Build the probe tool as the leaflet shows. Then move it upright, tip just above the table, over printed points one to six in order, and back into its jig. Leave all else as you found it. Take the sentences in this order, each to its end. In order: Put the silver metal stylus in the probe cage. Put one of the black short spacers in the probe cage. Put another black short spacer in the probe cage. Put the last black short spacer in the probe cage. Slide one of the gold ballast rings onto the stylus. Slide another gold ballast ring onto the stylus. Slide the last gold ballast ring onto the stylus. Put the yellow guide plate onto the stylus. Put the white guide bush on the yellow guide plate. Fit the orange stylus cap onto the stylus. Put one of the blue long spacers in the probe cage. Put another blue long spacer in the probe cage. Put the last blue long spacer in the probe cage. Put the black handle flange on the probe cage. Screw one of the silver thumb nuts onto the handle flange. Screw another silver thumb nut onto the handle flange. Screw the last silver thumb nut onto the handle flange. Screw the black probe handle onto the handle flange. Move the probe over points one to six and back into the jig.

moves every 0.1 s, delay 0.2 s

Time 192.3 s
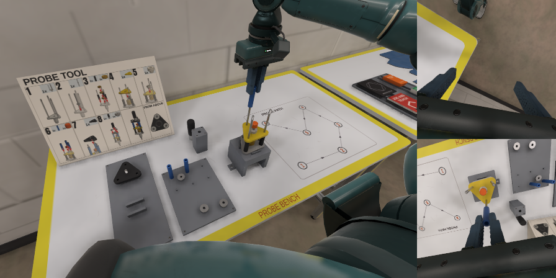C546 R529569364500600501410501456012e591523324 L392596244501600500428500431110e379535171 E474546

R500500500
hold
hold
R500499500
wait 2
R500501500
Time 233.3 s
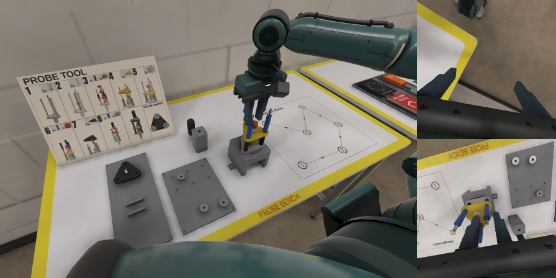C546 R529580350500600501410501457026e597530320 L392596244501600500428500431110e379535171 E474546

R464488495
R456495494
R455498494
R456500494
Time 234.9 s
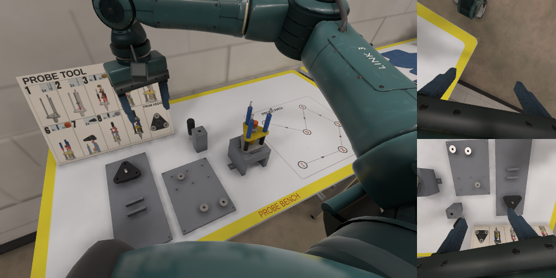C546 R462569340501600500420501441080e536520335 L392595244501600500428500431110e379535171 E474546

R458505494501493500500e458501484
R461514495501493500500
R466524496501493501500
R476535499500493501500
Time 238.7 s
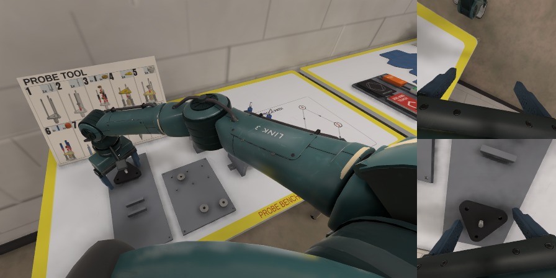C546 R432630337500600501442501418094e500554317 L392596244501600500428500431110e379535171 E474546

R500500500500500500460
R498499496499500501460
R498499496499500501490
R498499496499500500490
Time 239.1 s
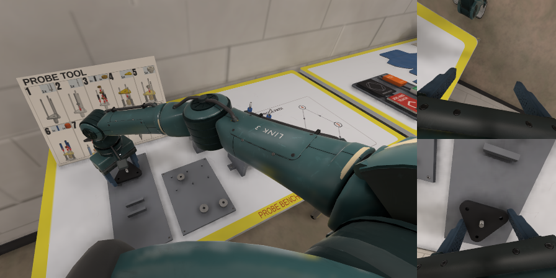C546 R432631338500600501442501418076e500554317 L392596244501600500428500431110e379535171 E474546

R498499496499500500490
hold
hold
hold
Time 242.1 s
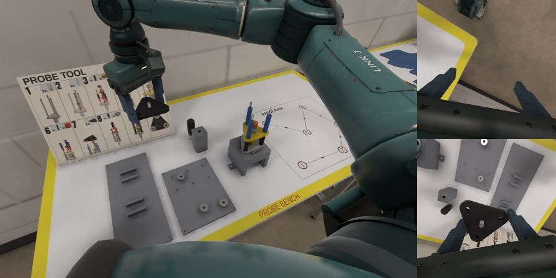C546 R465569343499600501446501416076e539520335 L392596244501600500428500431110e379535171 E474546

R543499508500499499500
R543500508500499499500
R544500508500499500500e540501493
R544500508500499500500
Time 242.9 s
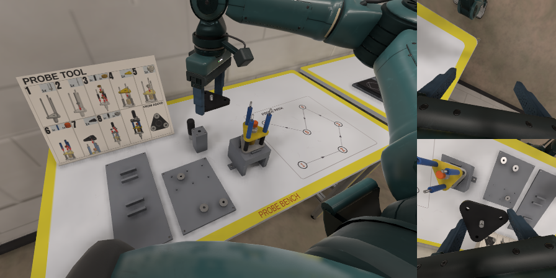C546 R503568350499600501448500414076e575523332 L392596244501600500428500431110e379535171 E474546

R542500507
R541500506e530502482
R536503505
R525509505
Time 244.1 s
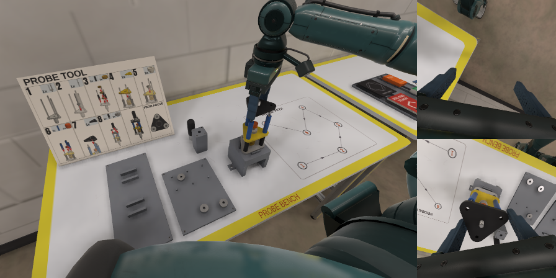C546 R532576355500600501449501414076e598529320 L392596244501600500428500431110e379535171 E474546

R500500500500504500500
R501500500500504500500
R501501500
hold
hold
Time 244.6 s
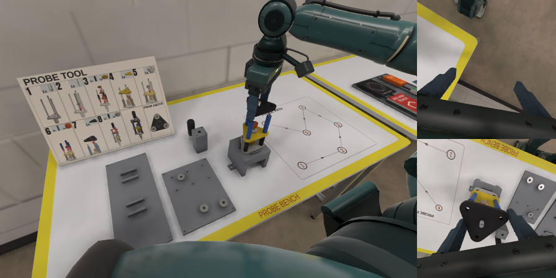C546 R532576355500600501446501416076e598529320 L392596244501600500428500431110e379535171 E474546

hold
R500500499500501500500
R500501499
R500502500500501500500
R500503500
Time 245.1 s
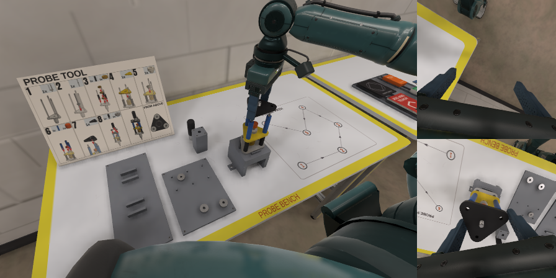C546 R533577355500600501445501416076e598529320 L392596244501600500428500431110e379535171 E474546

hold
R500502500
R500502500
R500502500
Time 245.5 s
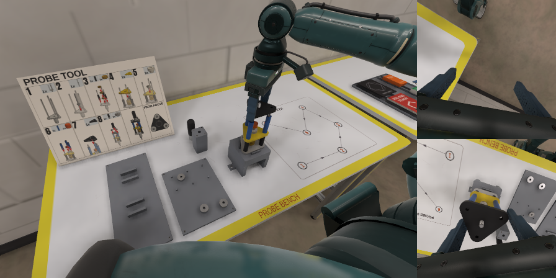C546 R533578355500600501445501417076e598530320 L392596244501600500428500431110e379535171 E474546

R500502500
R500502500
R500502500
R500502500
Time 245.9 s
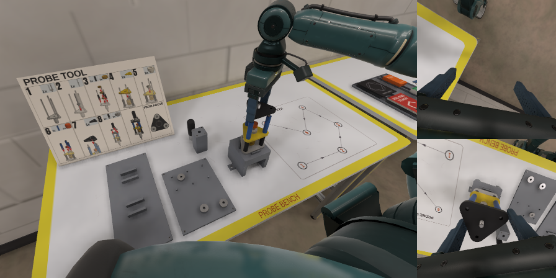C546 R533579355500600501445501417076e598530320 L392596244501600500428500431110e379535171 E474546

R499503500
R500503500
hold
hold
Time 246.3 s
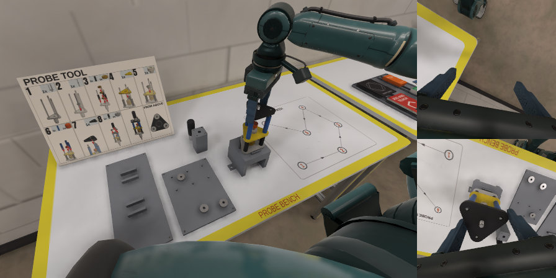C546 R532580355500600501445501417076e598530320 L392596244501600500428500431110e379535171 E474546

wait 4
R501500500
R501501500
hold
R500501500
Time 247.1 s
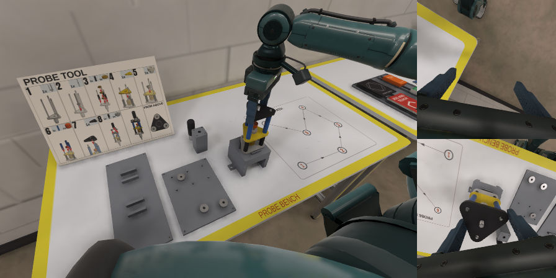C546 R533580355500600501445501417076e598530320 L392596244501600500428500431110e379535171 E474546

R500502500
R499502500
hold
R500502500
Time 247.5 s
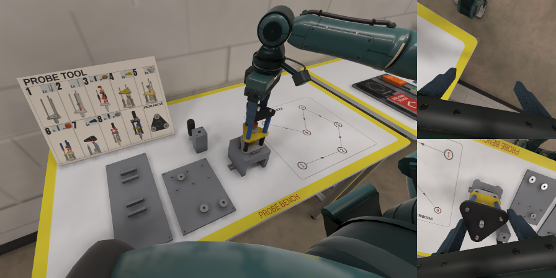C546 R533581355500600501445501417076e598531320 L392596244501600500428500431110e379535171 E474546

R500502500
hold
R500501499
hold
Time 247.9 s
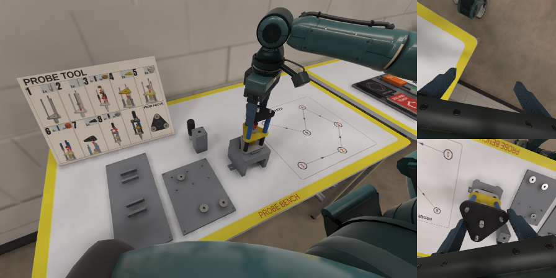C546 R533582355500600501445501417076e598531320 L392596244501600500428500431110e379535171 E474546

R500501500
R500501500
R500501500
R500501499
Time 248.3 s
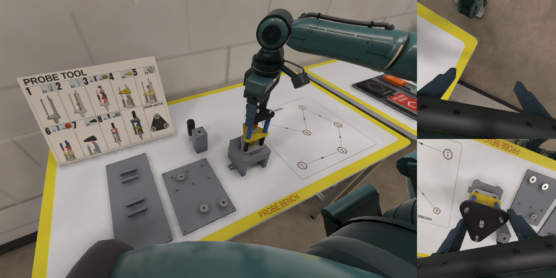C546 R533582355500600501445501417076e598531320 L392596244501600500428500431110e379535171 E474546

hold
R500501500
R500501500
hold
hold
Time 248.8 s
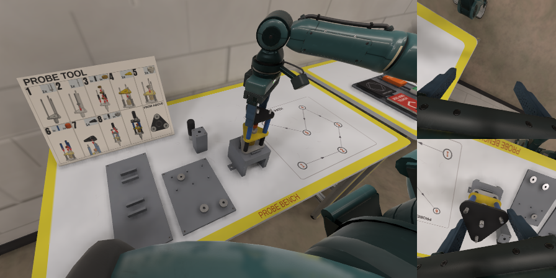C546 R533583355500600501445501417076e598531320 L392596244501600500428500431110e379536171 E474546

R500501500500500500514
hold
hold
hold
hold
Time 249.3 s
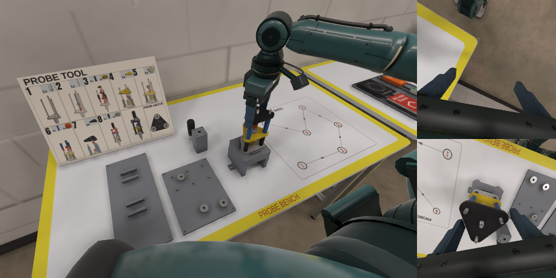C546 R533583355500600501445501417089e598531320 L392596244501600500428500431110e379535171 E474546

hold
R500496500
R500492500
R500485500
R499479498
R496476492
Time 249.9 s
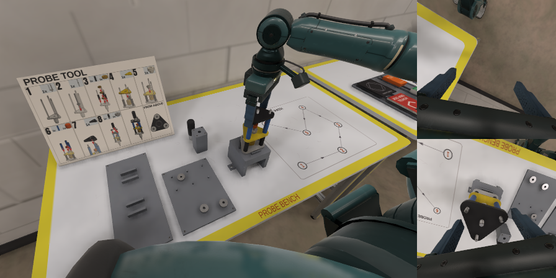C546 R533582355500600501445501417090e598531320 L392596244501600500428500431110e379535171 E474546

R491477484
R486486473
R482496466499500500460e497494502
R479500463499501500460
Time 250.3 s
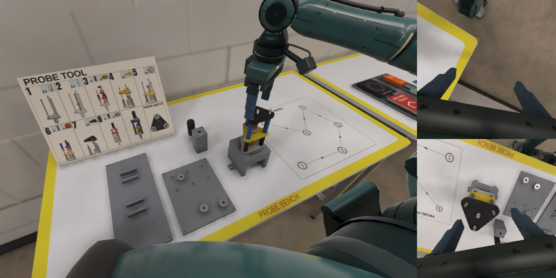C546 R531572352500600501445501417090e597529320 L392596244501600500428500431110e379535171 E474546

R478500463500503500460
R478501463500506500466
R479502463499509501500
R480508464499510501500
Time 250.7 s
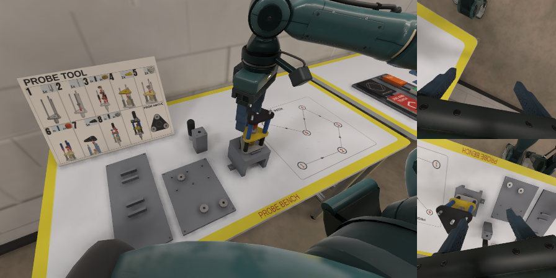C546 R522571336500600501443501418069e595527322 L392597244501600500428500431110e379535171 E474546

R482516466500510500500e484497509
R486525472500511500500
R489531480499511500500
R494537488499510500500
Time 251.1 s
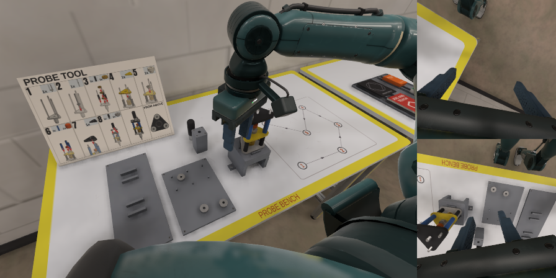C546 R514574321500600501432501427044e588525326 L392596244501600500428500431110e379535171 E474546

R498541494500510501500
R499542498500511501500
R500542499500511500500
R500543500500510500500e496516502
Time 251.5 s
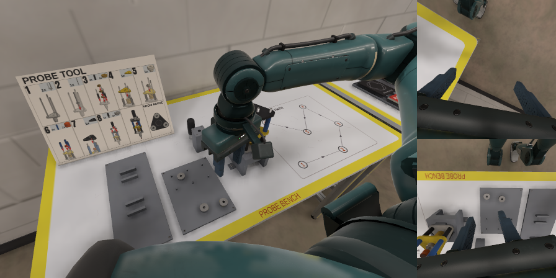C546 R511589314500600501421501438044e584529329 L392595244501600500428500431110e379535171 E474546

R500542501500510500500 Le500497500
R501539501500508500500
R502536500500506501500
R501531500
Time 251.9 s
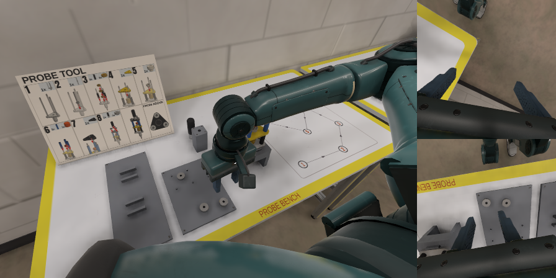C546 R511607314501600501412501452044e582537330 L392595244501600500428500431110e379535171 E474546

R499524500
R499516500
R500510501
R500505501
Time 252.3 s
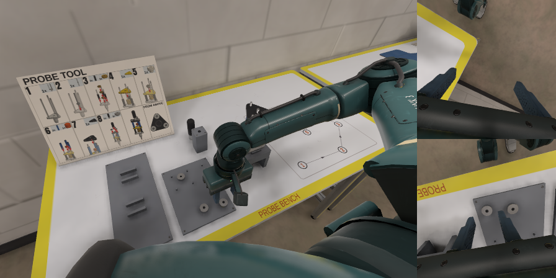C546 R511622314500600500410500456044e581544330 L392596244501600500428500431110e379535171 E474546

hold
hold
hold
R500502500
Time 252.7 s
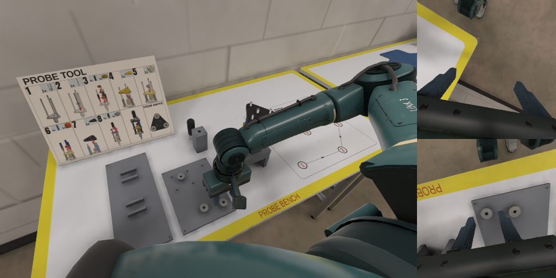C546 R511624315500600501410500456044e580545330 L392596244501600500428500431110e379535171 E474546

R500504500
R500508500
R501511500
R501513500
R500512501
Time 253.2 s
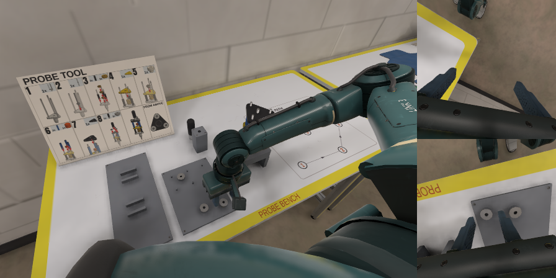C546 R511626315500600501410500456044e580546330 L392596244501600500428500431110e379535171 E474546

R499509500
R499505500
R500502500
hold
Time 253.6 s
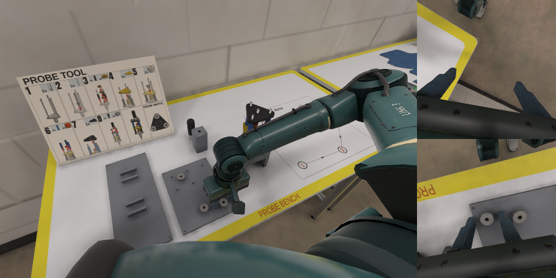C546 R511631315500600500410500456044e579548330 L392596244501600500428500431110e379535171 E474546

hold
R500500499500500500460
R500500500500500500460
R500500500500500500460
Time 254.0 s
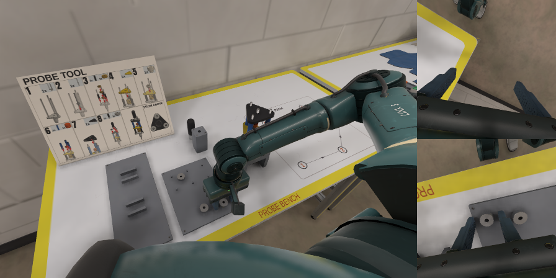C546 R511632315500600501410500456043e579549330 L392596244501600500428500431110e379535171 E474546

hold
hold
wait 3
R500496500
R500492500
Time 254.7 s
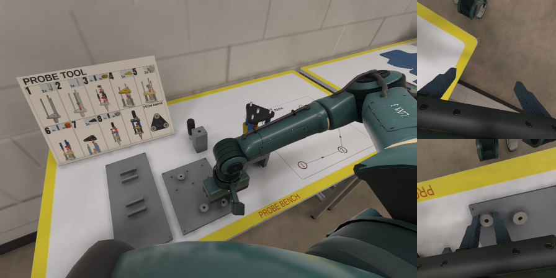C546 R511632315500600501410500456024e579549330 L392596244501600500428500431110e379535171 E474546

R500486500
R500480500
R500471500
R501464501
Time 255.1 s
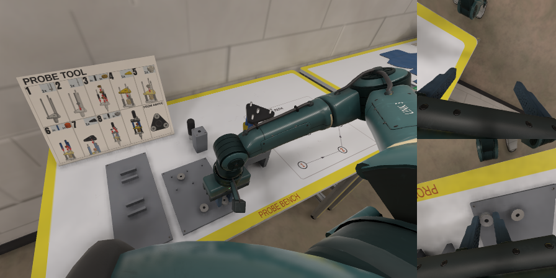C546 R511627315500600501410500456024e580547330 L392596244501600500428500431110e379535171 E474546

R501460501e506480500
R501459500 Le500500500
R500458499e503480499
R499457499
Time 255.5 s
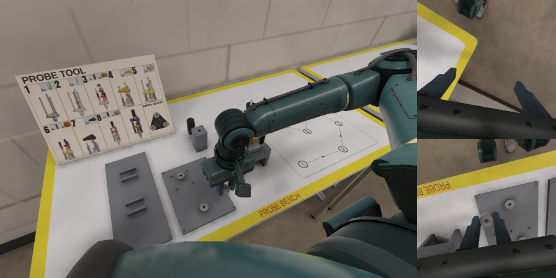C546 R511610315500600501410500456024e583538330 L392594244501600500428500431110e379535171 E474546

R500459499
R500457501
R501458500
R502459501
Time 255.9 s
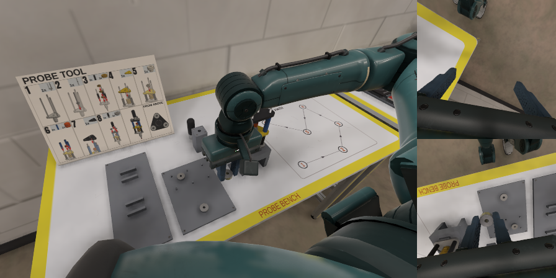C546 R511592315500600501410500456024e585532329 L392595244501600500428500431110e379535171 E474546

R505460506
R509463513
R516472522e516491489
R523482530
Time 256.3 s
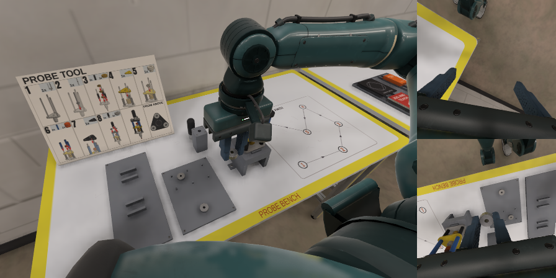C546 R513575316500600501410500456024e587525327 L392595244501600500428500431110e379535171 E474546

R527492534
R527497535
R526499534
R526500534
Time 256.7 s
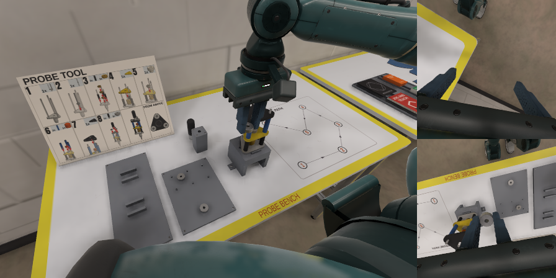C546 R522568329500600500410500456024e595525322 L392596244501600500428500431110e379535171 E474546

R526500534
R525500534
R524501532
R522502529
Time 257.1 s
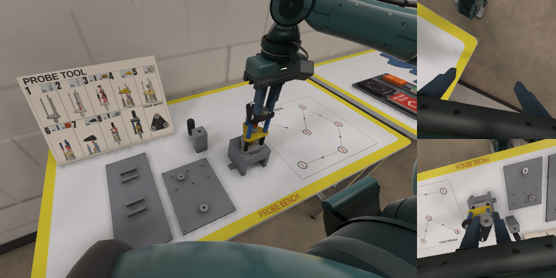C546 R533568344500600500410500456024e601528317 L392596244501600500428500431110e379535171 E474546

R516508521
R509514512
R504514505
R501509502
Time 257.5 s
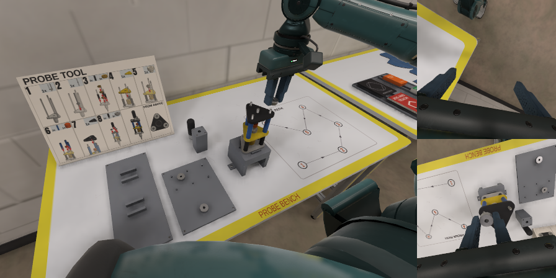C546 R541571355500600500410500456024e603529315 L392596244501600500428500431110e379535171 E474546

R500504501
hold
hold
hold
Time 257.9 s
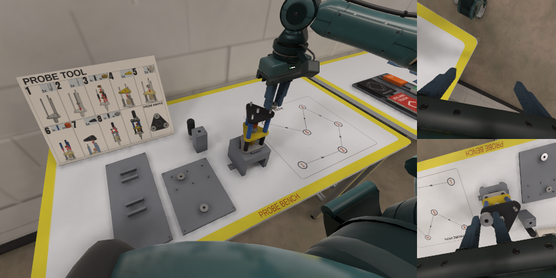C546 R542574356500600501410500456024e604530315 L392596244501600500428500431110e379535171 E474546

R499500500
R499501500
R499502500e500496500
R500502500 Le500500500
hold
R500501500
R500500501
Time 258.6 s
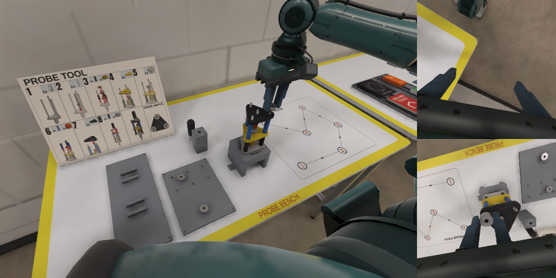C546 R542575356500600501410500456024e603530315 L392596244501600500428500431110e379535171 E474546

hold
R500502500
hold
R500501500
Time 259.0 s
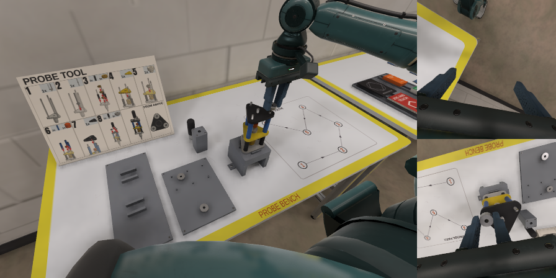C546 R542575356500600501410500456024e603530315 L392596244501600500428500431110e379535171 E474546

R500501500
R500502500
R500502500
hold
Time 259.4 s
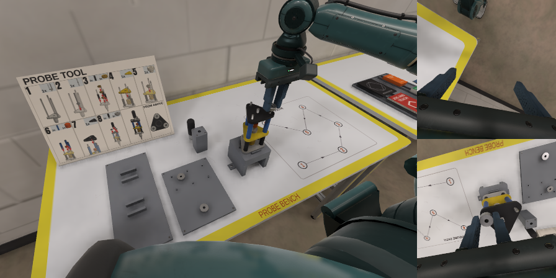C546 R542576356500600501410500456024e604530315 L392596244501600500428500431110e379535171 E474546

R500501500
R500502500
hold
R500501500
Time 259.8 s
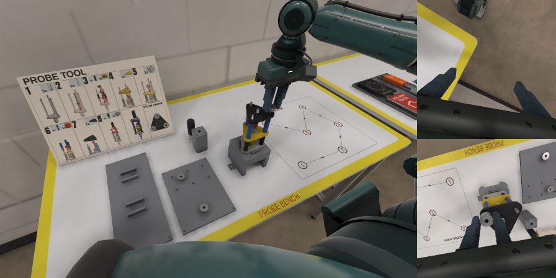C546 R542577356500600501410500456024e604531315 L392596244501600500428500431110e379535171 E474546

R500501500
R500501500
R500501500
R500501500
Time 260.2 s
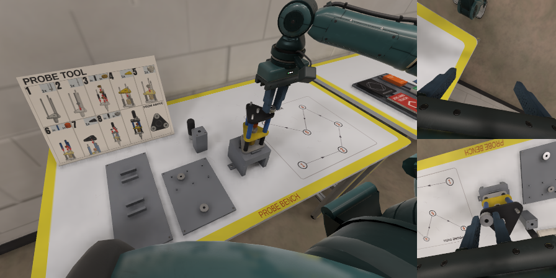C546 R542577356500600501410500456024e604531315 L392596244501600500428500431110e379535171 E474546

R500502500
hold
R500502501
R500500500
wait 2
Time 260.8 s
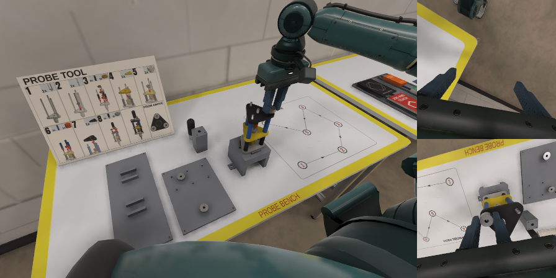C546 R542578356500600501410500456024e604531315 L392596244501600500428500431110e379535171 E474546

hold
hold
hold
R500500500500500500504
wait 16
R500500500500503500500
R500500500500510500500
R500500500500514500500
R500500500500515500500
R500500500500516500500
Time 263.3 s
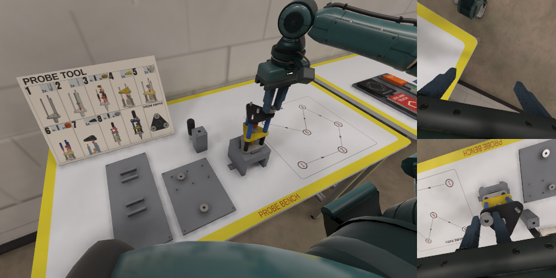C546 R542578356500600501407500462024e604531315 L392596244501600500428500431110e379535171 E474546

R500500500500516500500
R500500500500515500500
R500500501500515500500
R500500501500516500500
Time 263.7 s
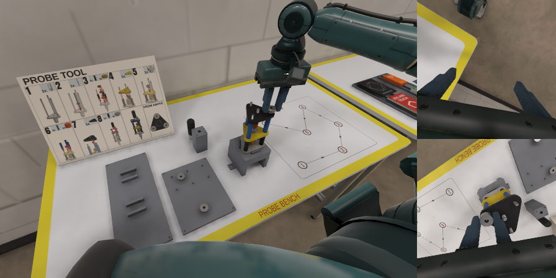C546 R542578356500600501401500485024e604531315 L392596244501600500428500431110e379535171 E474546

R500500500500516500500
R500500500500515500500
R500500500500515500500
R500500500500516500500
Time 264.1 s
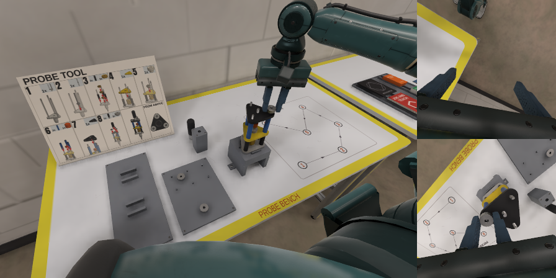C546 R542578356500600500400500508024e604531315 L392596244501600500428500431110e379535171 E474546

R500500500500516500500
R500500500500515500500
R500500500500515500500
R500500500500515500500
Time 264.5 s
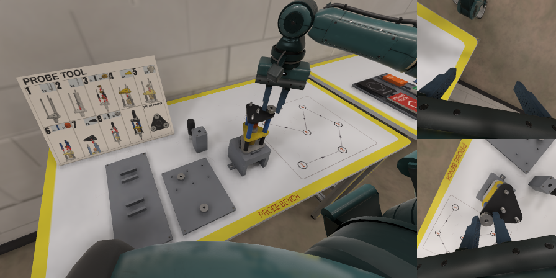C546 R541578356500600500405500531024e604531315 L392596244501600500428500431110e379535171 E474546

R500500500500515500500
R500500500500512500500
R500500500500506500500
hold
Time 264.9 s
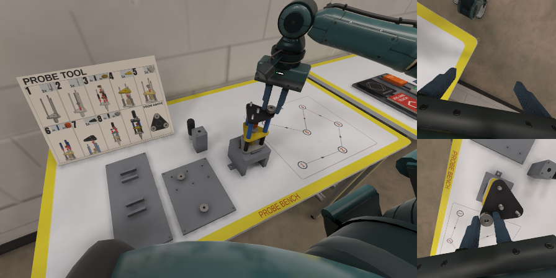C546 R541578356500600500414500552024e604532315 L392596244501600500428500431110e379535171 E474546

hold
R500500500500509500500
R500500500500524500500
R500500500500535500500
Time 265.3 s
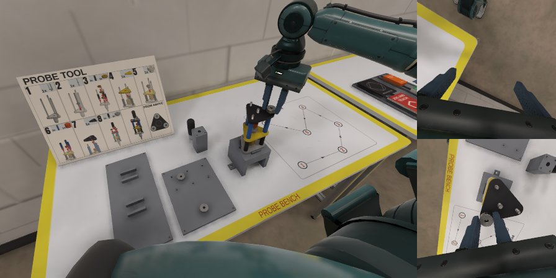C546 R541578356500600500417500556024e604532315 L392596244501600500428500431110e379535171 E474546

R500500500500538500500
R500500500500539500500
R500500500500539500500
R500500500500530500500
